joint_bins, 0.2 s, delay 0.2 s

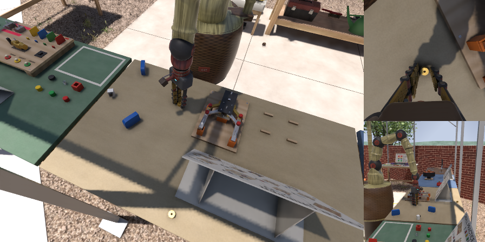R joints 16 12 50 104 0 13 -147, 423 -111 863, 0 0 -100, 75 66 0, 31. Torso joints 315. Base. Camera 950 -89 1501, -55 -1 -83, -7 100 4

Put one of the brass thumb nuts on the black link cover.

128 128 128 128 128 128 128 18 128 128 128 128
